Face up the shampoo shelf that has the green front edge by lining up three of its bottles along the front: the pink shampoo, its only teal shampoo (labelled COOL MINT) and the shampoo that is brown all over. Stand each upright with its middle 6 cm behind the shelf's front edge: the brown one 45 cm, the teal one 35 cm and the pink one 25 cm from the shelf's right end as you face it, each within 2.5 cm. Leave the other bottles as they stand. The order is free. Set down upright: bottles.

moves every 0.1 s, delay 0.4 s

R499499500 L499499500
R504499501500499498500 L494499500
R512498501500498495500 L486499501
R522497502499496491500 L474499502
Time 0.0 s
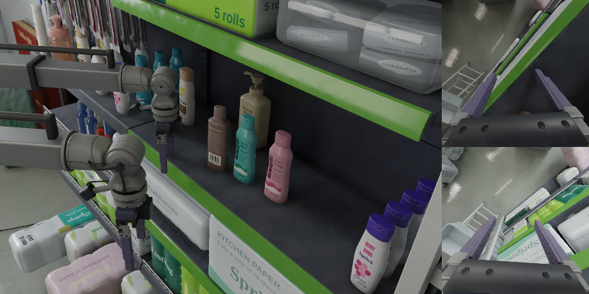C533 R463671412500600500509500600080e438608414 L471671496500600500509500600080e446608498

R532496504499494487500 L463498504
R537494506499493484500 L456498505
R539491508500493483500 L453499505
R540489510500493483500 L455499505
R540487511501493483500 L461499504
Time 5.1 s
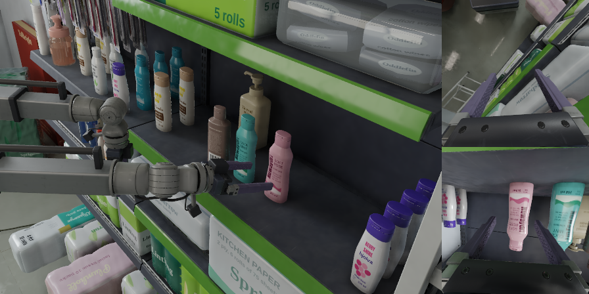C533 R531649454585526545453500588080e453632426 L436695499500600500509500600080e411632501

R525499519
R526498518
R522498514
R517498511
R511498507
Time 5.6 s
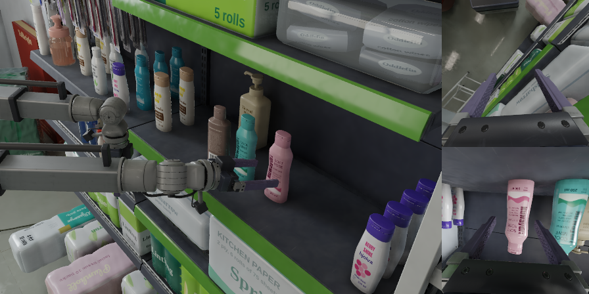C533 R540649460585526545453500588080e461632431 L436695499500600500509500600080e411632501

R505498503
hold
hold
R498498500500500500460
R499498500500500500460
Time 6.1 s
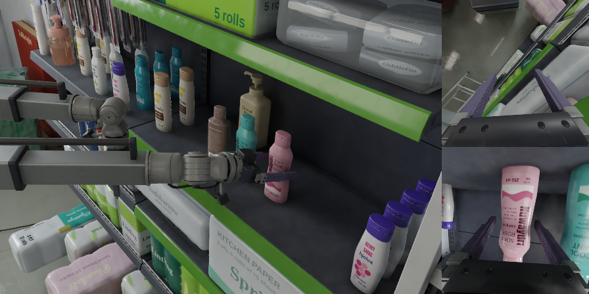C533 R548649465585526545453500588080e470632436 L436695499500600500509500600080e411632501

R499498500500500500460
R499498500500500500460
R499498500500500500460
R499498500500500500460
R499499500500500500490
R499499500500500500490
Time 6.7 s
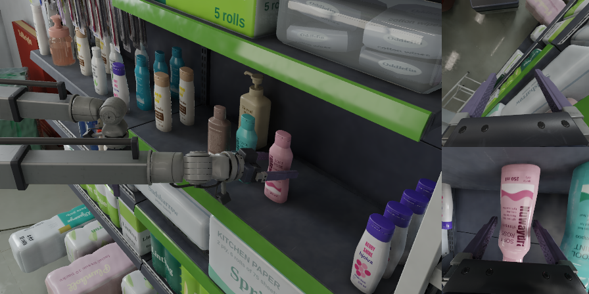C533 R548649465585526545453500588060e470632436 L436695499500600500509500600080e411632501

R498496499500500499490
R497492499501500497500
R496489498502500496500
R495486498503500495500
R495487498502500496500
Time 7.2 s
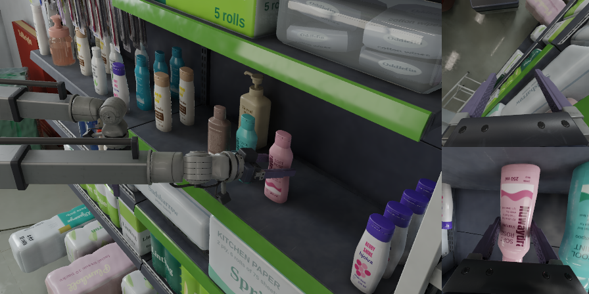C533 R548649465585525545453500588055e469632436 L436695499500600500509500600080e411632501

R497493499501500498500
hold
hold
hold
hold
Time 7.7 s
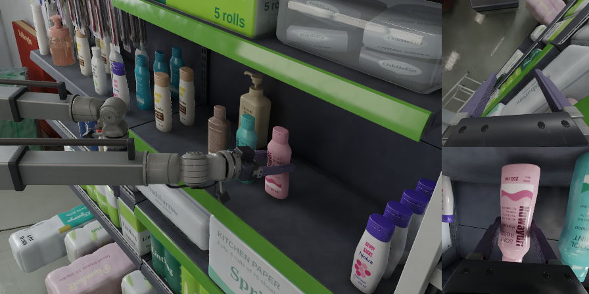C533 R547644464587519546453500588055e467632435 L436695499500600500509500600080e411632501

hold
R498497492
R498497482500501499500
R499497468
R499497458500502500500
R499498451500503500500
R499498453500503500500
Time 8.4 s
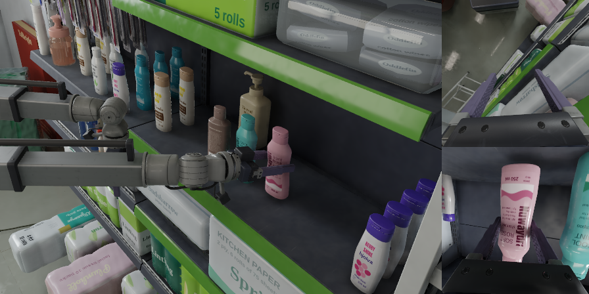C533 R547644461587518545454500589055e467632432 L436695499500600500509500600080e411632501

R499500462500502501500
R500503472499501502500
R501507485498501503500
R501508494498501504500
R501506500498500504500
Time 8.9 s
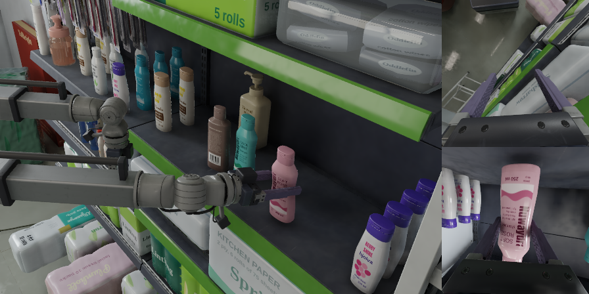C533 R548645437589519542457500590055e467632414 L436695499500600500509500600080e411632501

R500504501
hold
R499499500
R499499500500500500500
hold
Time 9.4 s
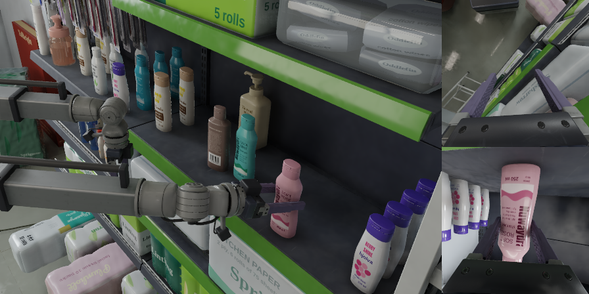C533 R549649434588526541458500591055e469632411 L436695499500600500509500600080e411632501

R499499500500500500525
hold
hold
hold
hold
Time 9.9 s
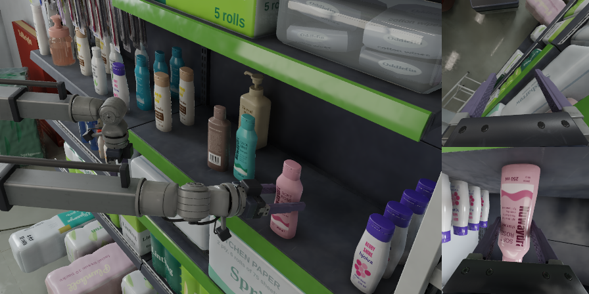C533 R549649434588526541458500591055e469632411 L436695499500600500509500600080e411632501

hold
hold
hold
hold
hold
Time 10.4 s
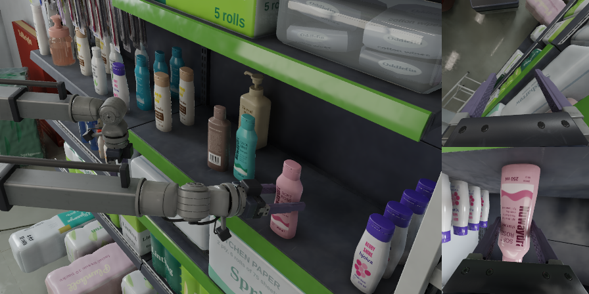C533 R549649434588526541458500591066e469632411 L436695499500600500509500600080e411632501

R497499500
R490499497
R481499495
R470498496500497500500
R462498501500494500491
R461497513500491500500
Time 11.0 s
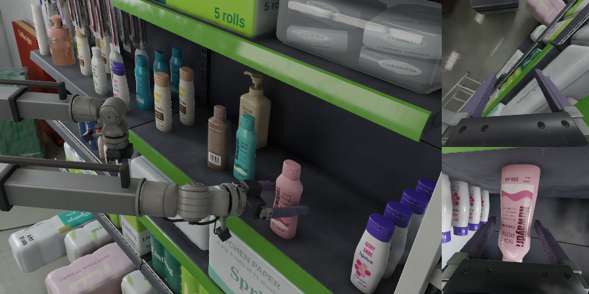C533 R548649434587526541458500591080e468632410 L436695499500600500509500600080e411632501

R464497528500487500500
R471498543500484500500
R477498551500483500500
R483498553500484500500
R486498553500484500500 L499499500
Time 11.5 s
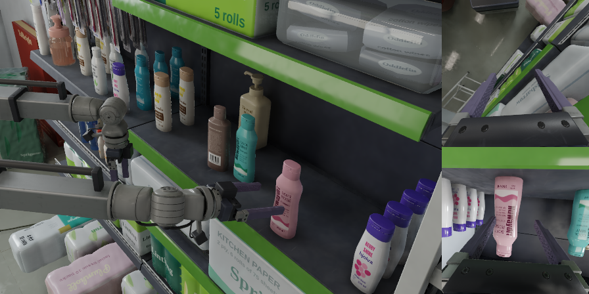C533 R531649436583526550448500586075e454632408 L436695499500600500509500600080e411632501

R488498546500487500500
R490498536500491500500
R490498525500495500500
R491499517500497500500
R494499509
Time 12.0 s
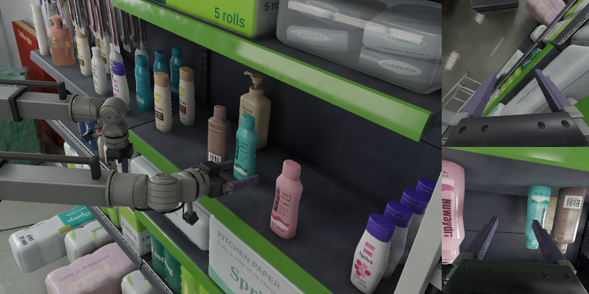C533 R521649463565526571426501567071e455632420 L436695499500600500509500600080e411632501

hold
hold
hold
hold
R499498500
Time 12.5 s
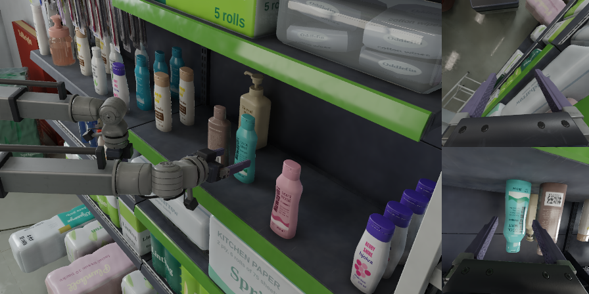C533 R517649473560526576421500562071e454632426 L436695499500600500509500600080e411632501

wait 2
R504499504
R508499510
R511499515
R512499517
R511499517
R510499515
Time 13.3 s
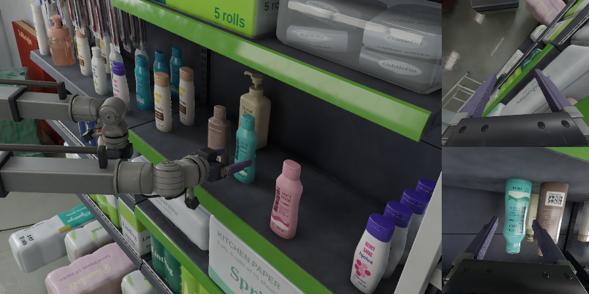C533 R519649475560526576421500562071e456632428 L436695499500600500509500600080e411632501

R508498512
R507498510
R505498508
R504499507
hold
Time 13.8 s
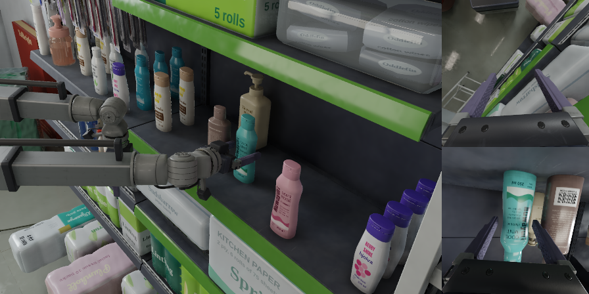C533 R525649483560526576421500562071e463632435 L436695499500600500509500600080e411632501

hold
R499498499500500500460
R499498499500500500460
R499498500500500500460
R499498500500500500460
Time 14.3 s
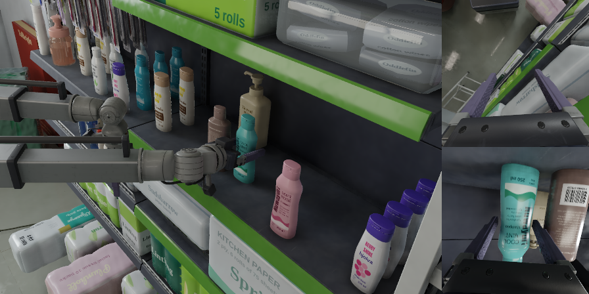C533 R527649486560526576421500562071e465632437 L436695499500600500509500600080e411632501

R499498500500500500460
R499498500500500500490
R499498499500500500490
R498494498502500499490
R497490497503500497500
R496487497504500496500
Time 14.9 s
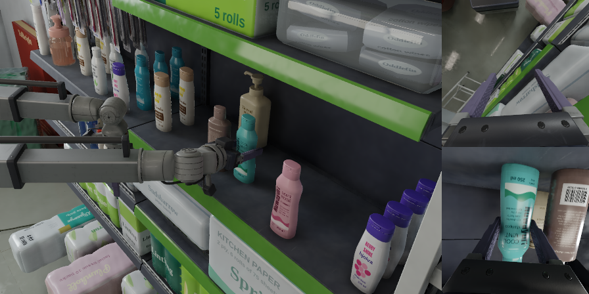C533 R527649486560526576421500562056e465632437 L436695499500600500509500600080e411632501

R496486497504500497500
R497490498503500498500
hold
hold
hold
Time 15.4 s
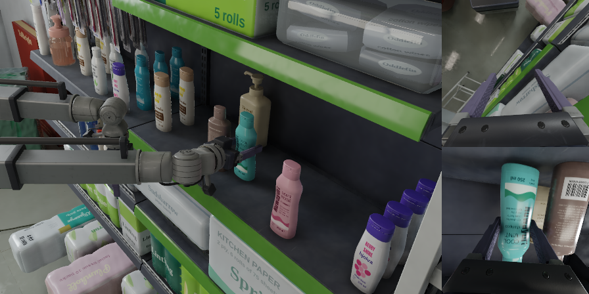C533 R526645485561519577421500562056e463632436 L436695499500600500509500600080e411632501

hold
hold
R498498501
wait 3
R499498492
R500497483500502500500
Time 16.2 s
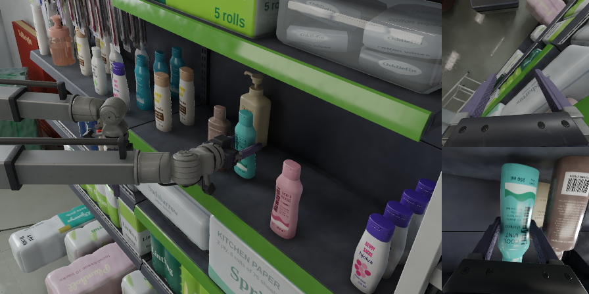C533 R526644485561518577421500562056e463632436 L436695499500600500509500600080e411632501

R502497473500505500500
R503497466500507500500
R504498461500508500500
R504498460500509500500
R504498464500508500500
R504498468500506500500
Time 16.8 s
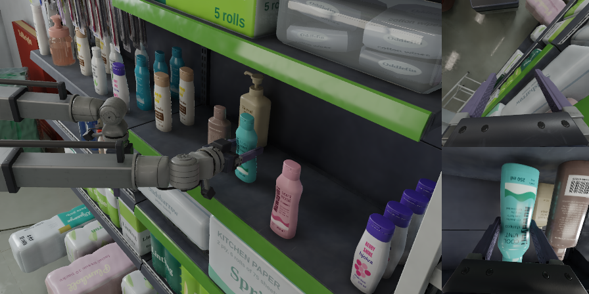C533 R528644474565518573425500566056e462632429 L436695499500600500509500600080e411632501

R504501475499505501500
R504505481498504502500
R503507490497502503500
R502507497497501503500
R500505501498500502500
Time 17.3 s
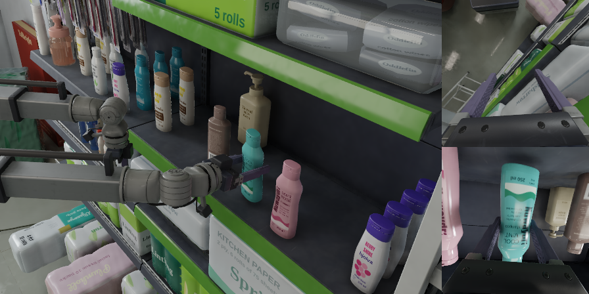C533 R531645456574519564434500576056e459632418 L436695499500600500509500600080e411632501

R499503502499500502500
R499501501499500501500
hold
hold
hold
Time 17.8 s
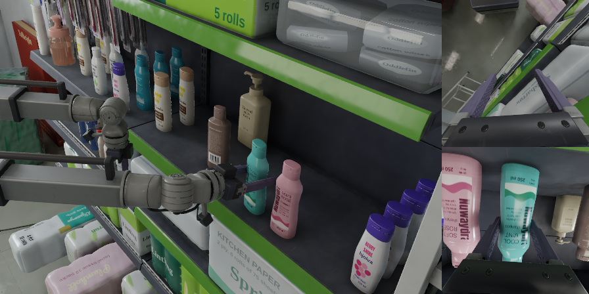C533 R532648454574525562436500577056e461632417 L436695499500600500509500600080e411632501

R499499500500500500524
hold
hold
hold
hold
